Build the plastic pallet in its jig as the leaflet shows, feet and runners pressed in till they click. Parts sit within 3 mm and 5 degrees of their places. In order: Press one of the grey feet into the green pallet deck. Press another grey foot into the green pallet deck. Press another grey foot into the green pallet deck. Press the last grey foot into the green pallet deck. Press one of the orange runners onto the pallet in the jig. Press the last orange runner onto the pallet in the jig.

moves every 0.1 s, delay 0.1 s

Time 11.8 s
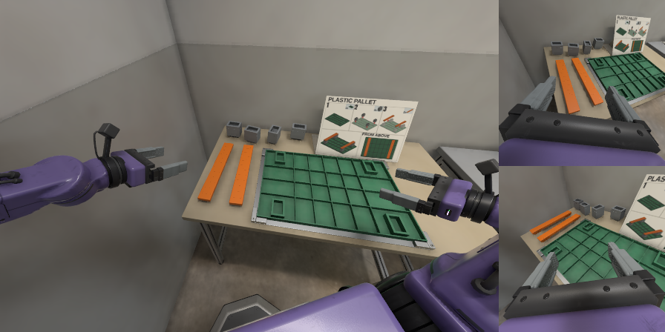C546 R595591319443539572577494564094e572507266 L443583335552543574581501442094e381529224 E485546

hold
B500500498
B500500493
B500500484
B500500475
R501500499 B500500467
L502500500 B500500460
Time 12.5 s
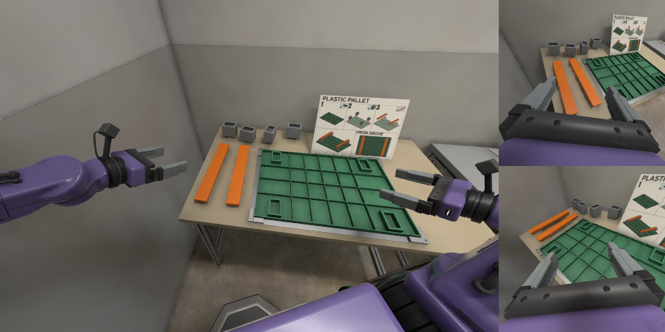C546 R595591319443539572577494564094e572507266 L443583335552543574581501442094e381529224 E485546

R501500499 B500500452
L501500500 B500500446
B500500439
R501500500 B500500434
B500500428
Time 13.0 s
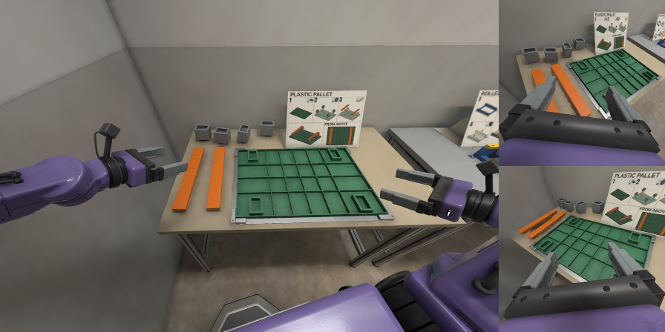C546 R595591319443539572577494564094e572507266 L444583335552543573581501442094e381529224 E485546

R501500499 L501499500 B500500423
B500500419
B500500416
L501500500 B500500413
B500500411
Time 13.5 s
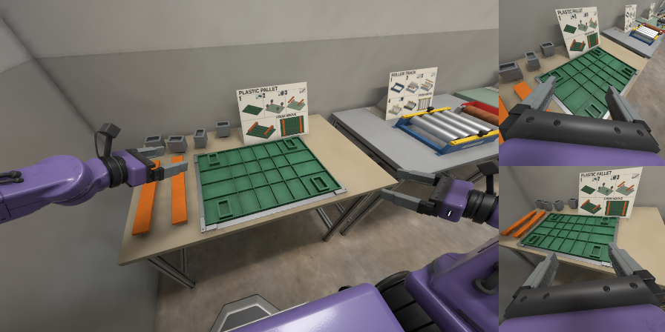C546 R595591319443539572577494564094e572507266 L444583335552543573581501442094e381529224 E485546

B500500410
B500500410
B500500410
B500500411
B500500413
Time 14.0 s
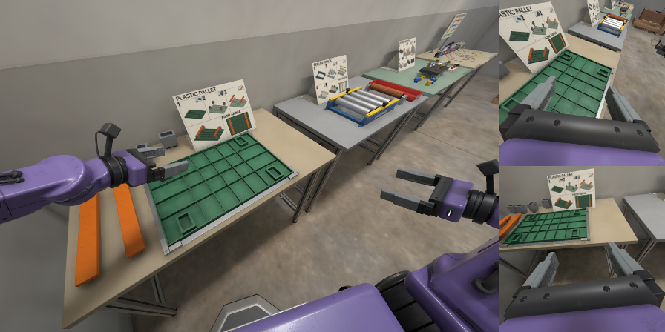C546 R595591319443539572577494564094e572507266 L444583335552543573581501442094e381529224 E485546

B500500416
B500500419
B500500423
B500500428
B500500435
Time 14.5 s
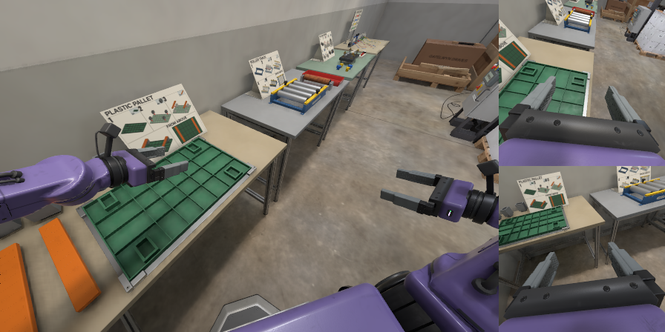C546 R595591319443539572577494564094e572507266 L444583335552543573581501442094e381529225 E485546

L499500500 B500500441
B500500447
B500500453
R499500501 L499500499 B500500461
B500500469
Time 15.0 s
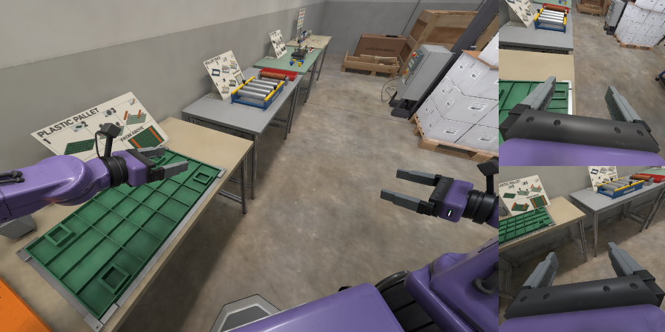C546 R595591319443539572577494564094e573507265 L444583336552543573581501442094e381529226 E485546

B500500477
B500500485
R499499501 L498500499 B500500493
B505500498
B515500500
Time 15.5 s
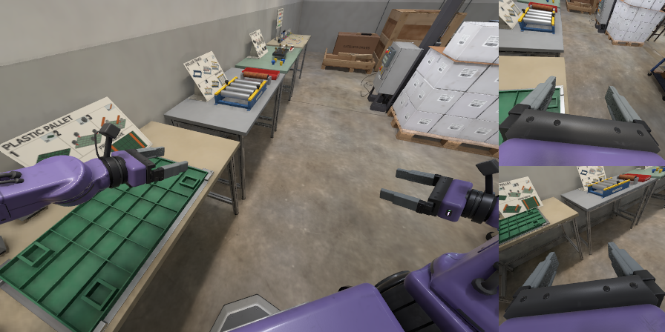C546 R595591319443539572577494564094e572507266 L444583335552543574581501442094e381529224 E485546

R499500501 B528500501
L499502505 B540500501
B551500501
B559500500
B565500500
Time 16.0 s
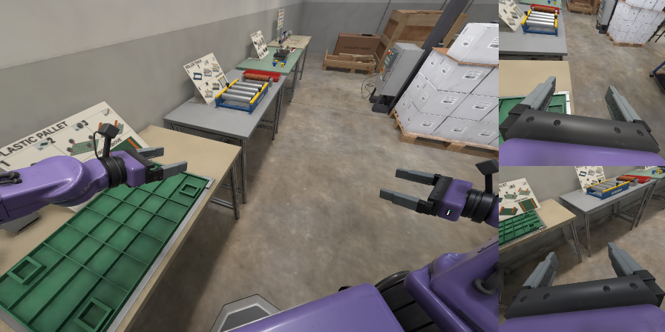C546 R595591319443539572577494564094e572507266 L443582335552543574581501442094e381529225 E485546

B569500500
B570500500
B569500500
B566500500
R500500499 B561500501
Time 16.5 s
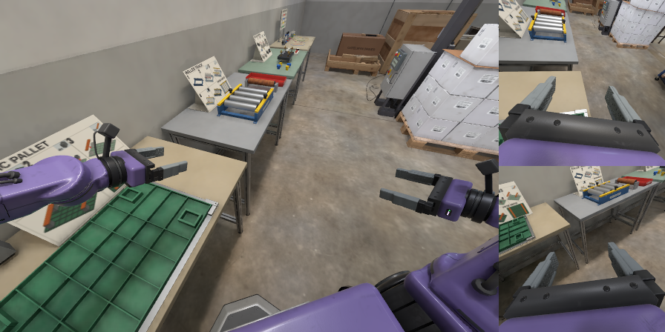C546 R595591319443539572577494564094e572507265 L443583335552543573581501442094e381529224 E485546

B552500500
B542500500
B531500500
B518500500
B507500502
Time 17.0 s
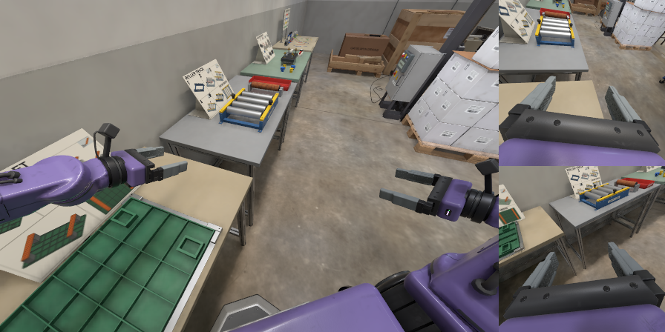C546 R595591319443539572577495564094e572507265 L443583335552544573581501442094e381529224 E485546

B501500511
B499500526
R499499500 L499500499 B499500542
L497501501 B500500556
R497500502 B500500566
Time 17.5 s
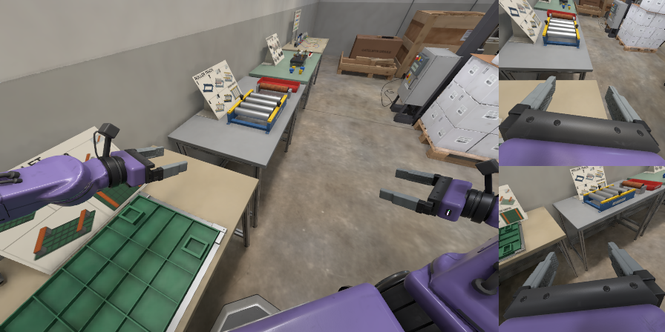C546 R595591319443539572577494564094e571507268 L443582335552543574581501442094e380529222 E485546

R498500501 L498500500 B500500574
B500500577
L500499498 B500500578
R500500500 B500500575
B500500568
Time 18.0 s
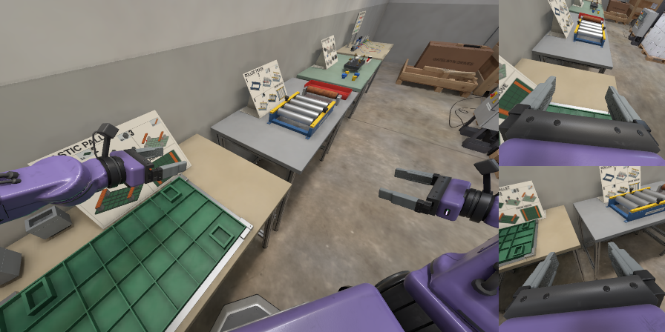C546 R594591320443539572577494564094e572507266 L443583335552543574581501442094e381529224 E485546

B500500558
B500500546
B500500531
R502500499 L502500500 B500500515
R503500499 L502500501
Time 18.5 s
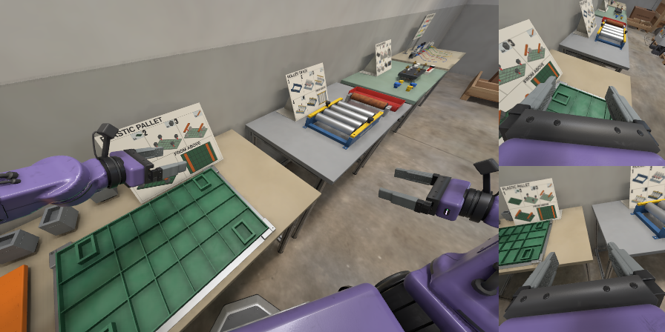C546 R594591320443539572577494564094e572507266 L443583335552543574581501442094e381529224 E485546

hold
hold
hold
hold
hold
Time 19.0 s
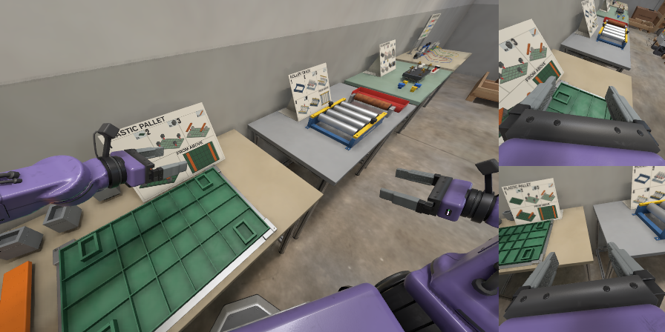C546 R595591319443539572577494564094e572507266 L443583335552543573581501442094e381529224 E485546

E513500
E540500
E575499
E608499
E630499
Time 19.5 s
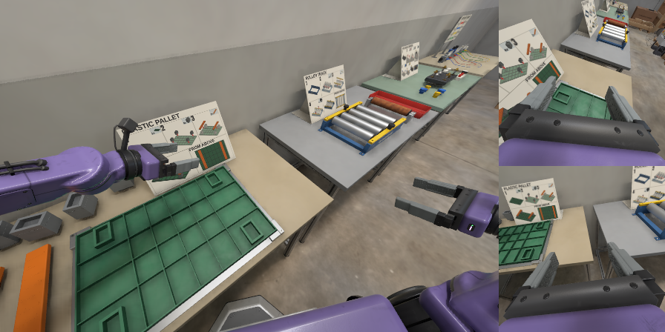C546 R605591307452539578584494554094e576507256 L456583341561543567574501433094e381529238 E492546

E635499
E624499
E596499
E559500
hold
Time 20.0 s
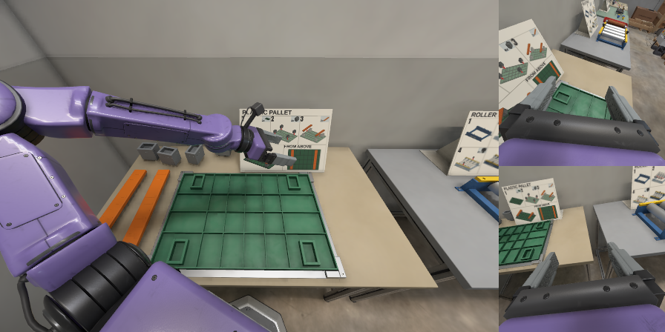C545 R631591227508539592600494494094e578507204 L532583343588543518520501402094e410529304 E529546

hold
hold
hold
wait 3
L501499501500500499500
L504497502500500497500
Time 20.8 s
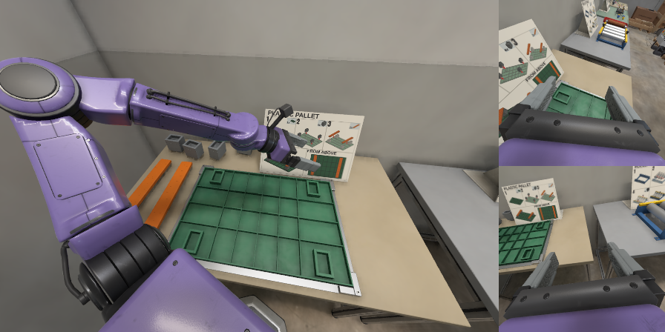C545 R631591214517539591599494484094e575507196 L543583339590543509510501400094e418529313 E534546

L508493505500499495500
L512489510500497492500
L513486517499495489500
L511484525499493487500
L506483536498489486500e491541523
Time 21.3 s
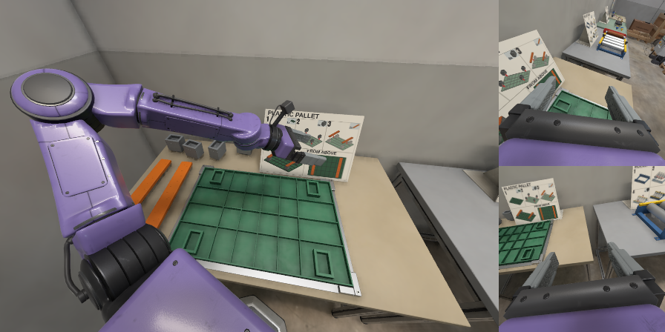C545 R631591214517539591599494484094e575507196 L547579342593535512513499401094e418534317 E534546

L498484549498485486500
L486490563497480488500e484553518
L471498576497476490500e479555511
L454508586495473494500e475556504
L436519591494470498500e472552496
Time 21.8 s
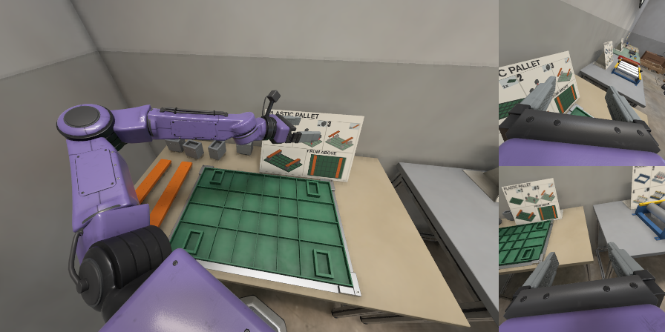C545 R631591214517539591599494484094e575507196 L544575366592519534536492407094e413552325 E534546

L419530591493469503500e470548489
L404539585492469508500e468542483
L392545575491470511500e468533476
L386547562490472514500e469524472
L385545548489476515500e471517471
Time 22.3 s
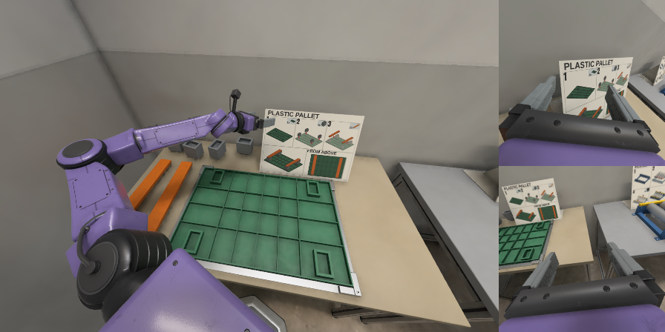C545 R631591214517539591599494484094e575507196 L508589401568531567572487432094e401571321 E534546

L391539535489479515500e475512471
Re502499500 L401533523490483515500e478505473
L415525514492486513500e482500477
Re501500500 L430519508493490512500e486496481
L446511504495492509500e490496485
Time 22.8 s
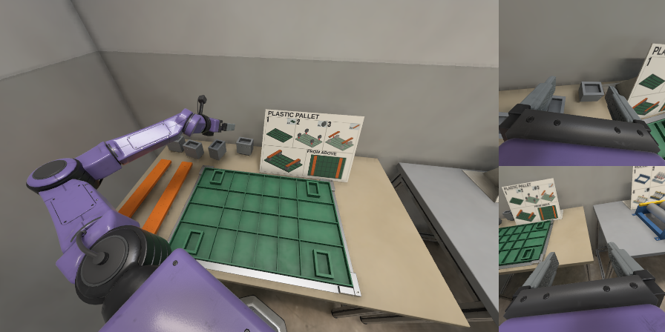C545 R631592214517539591599494484094e576507196 L466604414540551576589496455094e391576309 E534546

L467507502496496506500e494497491
L484503500
L495501500499499501500
L499500500
hold
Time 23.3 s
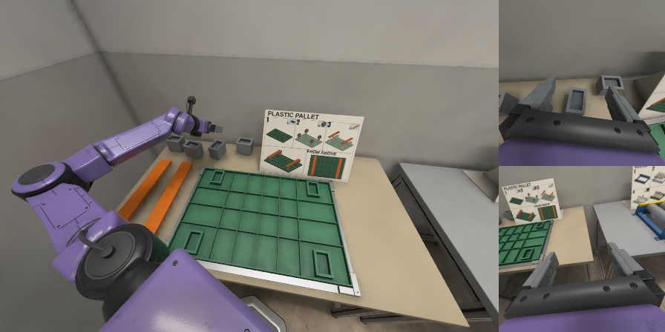C545 R631592214517539591599494484094e576507196 L455607415533557575592500460094e388576305 E534546

hold
L500510500497500501497
L500523499493500503493
L499538498488500505500
L499546498485500507500
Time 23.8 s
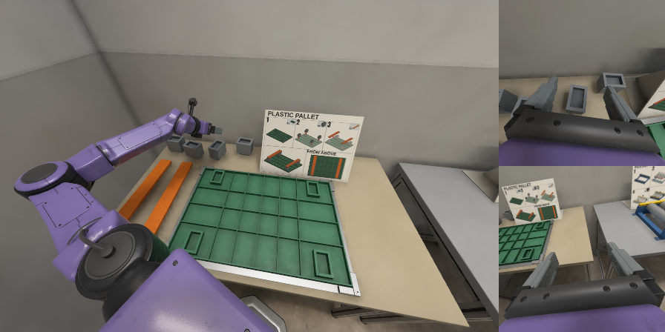C545 R631592214517539591599494484094e576507196 L454611415531561573592500460087e388576306 E534546

L499544497486500506500
L500536498488500505500
L499523498492500503500
L500513499495500502503
hold
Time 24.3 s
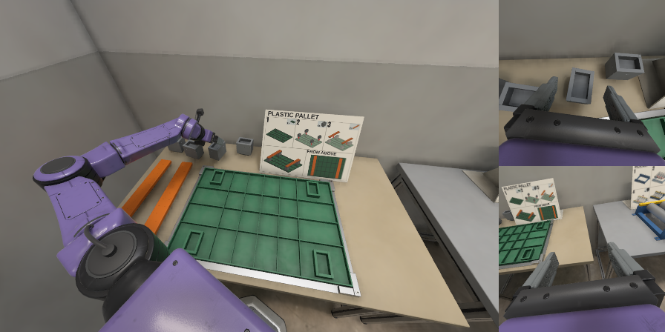C545 R631592214517539591599494484094e576507196 L454626414527574561592500460087e392576311 E534546

L500502499499500501494
hold
hold
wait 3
L501508504
L503516508
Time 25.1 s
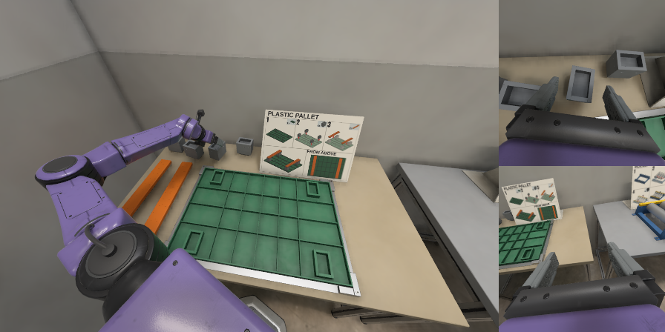C545 R631592214517539591599494484094e576507196 L454627414526576560592500460084e393576312 E534546

L505527512
L507532514
L507534515
L507533515
L505527512501500500500
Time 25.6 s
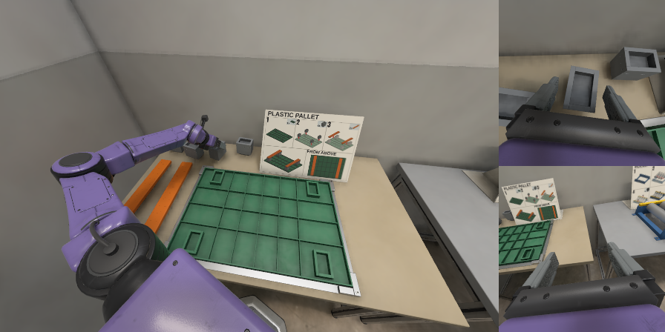C545 R631592214517539591599494484094e576507196 L456638419526576560592500460084e398578318 E534546

L504520509
hold
L501505502
hold
hold
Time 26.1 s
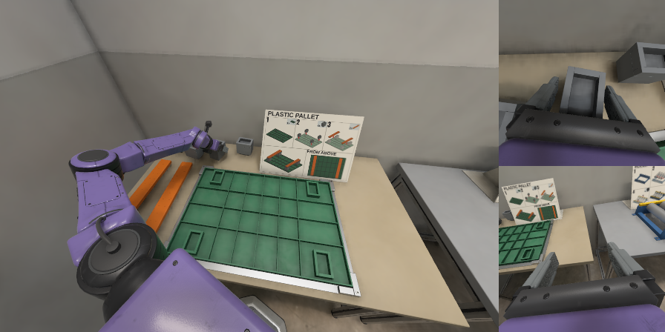C545 R631592214517539591599494484094e576507196 L458645422526575560592500460084e401579320 E534546

hold
L500499500500500500460
L500499500500500500460
L500499500500500500460
L500500500500500500490
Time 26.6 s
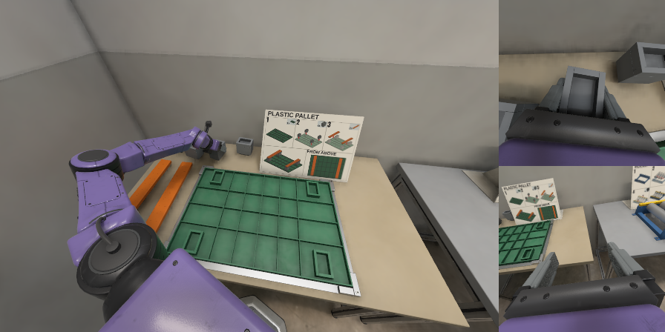C545 R631592214517539591599494484094e576507196 L458645422526575560592500460060e401579320 E534546

L500500500500500500490
L500500500500500500490
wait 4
L500488500
L500475500
L500459500
L500453499
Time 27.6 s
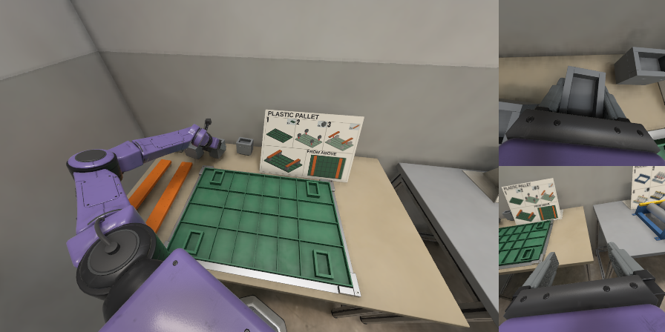C545 R631592214517539590599494484094e576507195 L458640422526575561592500460060e400578320 E534546

L500456499
L500466500
L500481500
hold
hold
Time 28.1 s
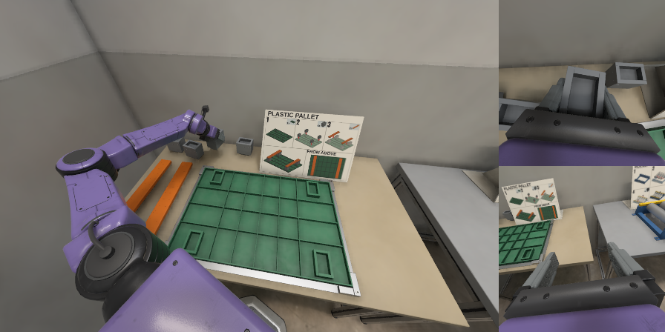C545 R631592214517539591599494484094e576507196 L458626422526575560592500460060e398576318 E534546

hold
L501499489500498500500
L503499477500496500500
L504498459500493500500
L505497447500491500500
L505497438500490500500
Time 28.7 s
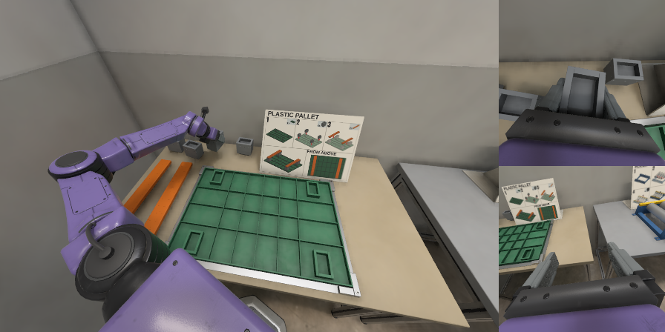C545 R631592214517539590599494484094e576507195 L458626416524575561593500464060e395576315 E534546

L506497435500489500500
L506499435500489500500
L506501439499489500500
L505505451499491500500e489497484
L503508465499494500500
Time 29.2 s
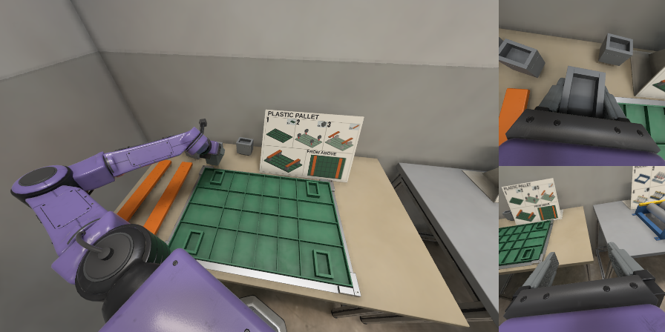C545 R631592214517539591599494484094e576507196 L460625390514575565598500478060e386577303 E534546

L502509481
L501508491
hold
hold
L500500500
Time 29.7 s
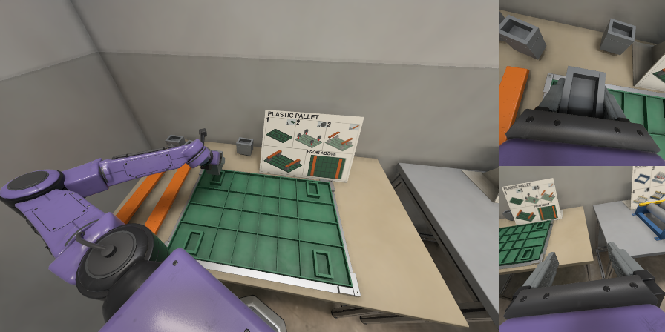C545 R631592214517539591599494484094e576507196 L461628381511575565599500483060e385576300 E534546

hold
hold
L500505499500499500500
L499510499
L499518499
L500522499
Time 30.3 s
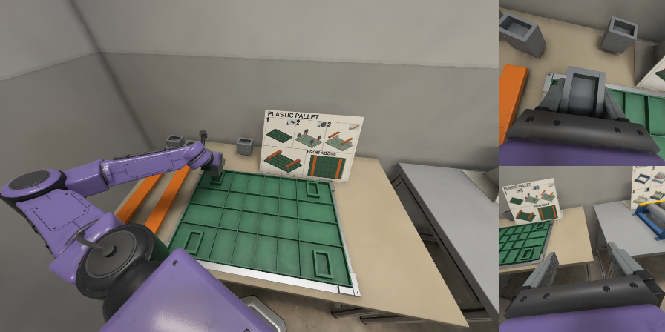C545 R631592214517539591599494484094e576507196 L461630381510575565599500484060e385576300 E534546

L500523500
L500520499
L500516500
L500513499
L500508500
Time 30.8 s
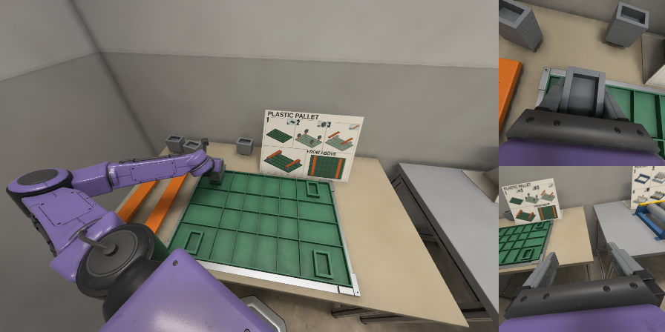C545 R631592214517539591599494484094e576507196 L461638381510575565599500484060e386577302 E534546

hold
hold
hold
L500503500
L500507500
L500509500
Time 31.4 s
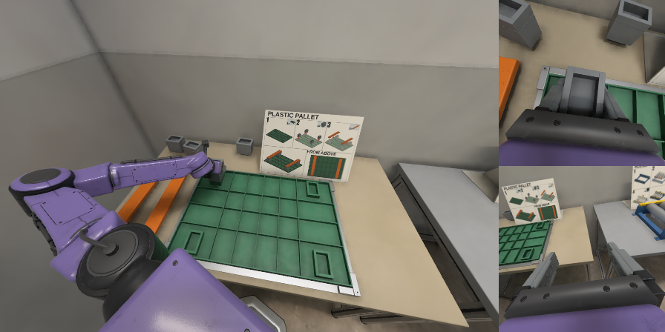C545 R631592214517539591599494484094e576507196 L461641381510575565599500484060e386577302 E534546

L500508500
L500505500
hold
L500501500
L500498500
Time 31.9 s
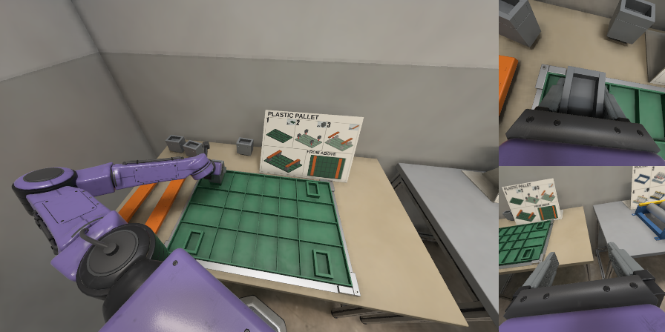C545 R631592214517539591599494484094e576507196 L461642381510575565599500484060e387577304 E534546

L500497500
L500496500
hold
hold
hold
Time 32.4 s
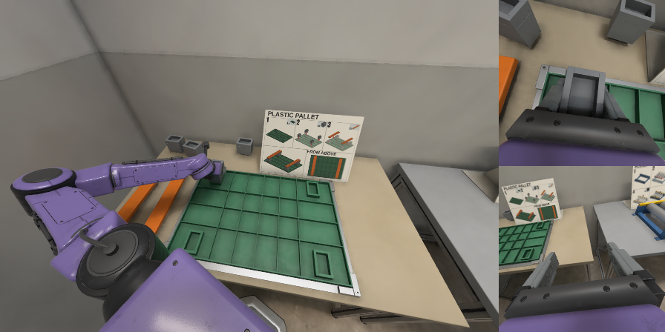C545 R631592214517539590599494484094e576507195 L461642380510575565599500484060e386577303 E534546

hold
L500497499500500499524
hold
hold
L500501499499500500500
hold
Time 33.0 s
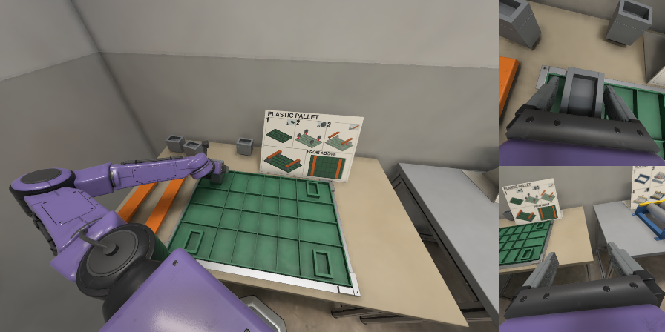C545 R631592214517539591599494484094e576507196 L461641381511575565599500484084e386577303 E534546

hold
hold
hold
L500489498
L500478498
